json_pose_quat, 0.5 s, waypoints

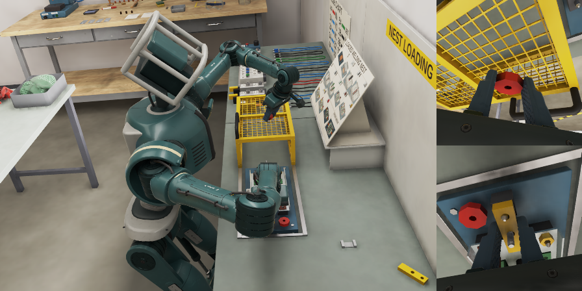R 333 -53 53, -2 25 -97, -100 -6 0, 22. L 332 348 199, -35 28 -89, -62 -78 0, 32. Base. Camera 381 -1114 986, -15 84 -52, 99 11 -11
{"right": {"position": [0.333, -0.053, 0.053], "rotation": [0.087, -0.723, 0.679, 0.095], "gripper": 0.022}, "left": {"position": [0.332, 0.348, 0.199], "rotation": [0.078, -0.918, 0.320, 0.219], "gripper": 0.032}, "base": [0.000, 0.000, 0.000]}

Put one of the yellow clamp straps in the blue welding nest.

{"right": {"position": [0.334, -0.053, 0.051], "gripper": 0.037}, "left": {"position": [0.333, 0.348, 0.198], "rotation": [0.078, -0.918, 0.320, 0.221], "gripper": 0.000}}
